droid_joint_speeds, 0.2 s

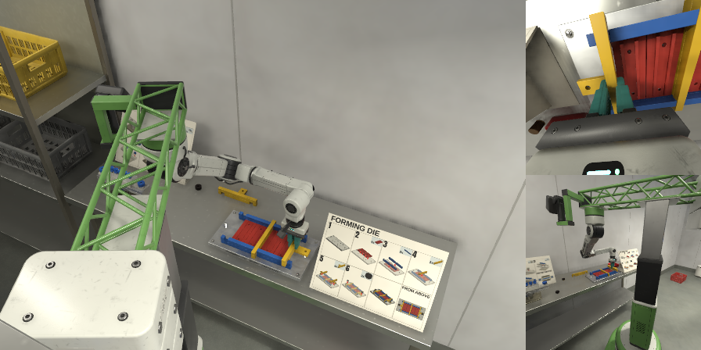R joints 26 52 90 98 -52 -95 -96, 366 -420 74, 0 0 -100, 46 89 0, 16. Torso joints 602. Base. Camera -844 -316 1475, 76 1 -65, 0 -100 -1

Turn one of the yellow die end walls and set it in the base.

[-0.01, -0.03, 0.02, -0.03, 0.03, 0.03, 0.02, 1.00, 0.000, 0.000, 0.000, 0.00]
